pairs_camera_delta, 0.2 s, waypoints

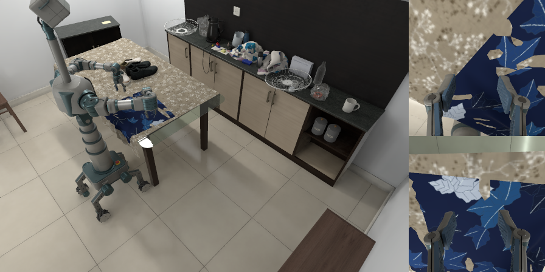R -422 -171 2112, 0 71 71, -72 49 -49, 60. L -730 -402 2331, -1 71 70, 98 15 -14, 60. Base. Camera 2235, 0 -70 -71

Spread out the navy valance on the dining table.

R: position x=+25 y=-7 z=+16 rotation rx=-0.1 ry=+0.7 rz=+0.7 | L: position x=+29 y=-10 z=+20 rotation rx=+0.4 ry=-5.9 rz=-6.2 | base forward=+0 left=+0 turn_left=+0.0
